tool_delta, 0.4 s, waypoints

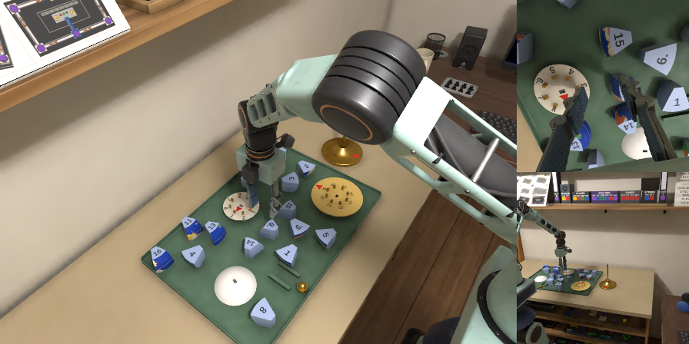R -9 709 577, 1 100 -1, 81 -1 -58, 50. Base. Camera 791, -2 72 70, 100 3 0

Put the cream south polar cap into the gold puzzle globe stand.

R502427499502500498534 B500500500
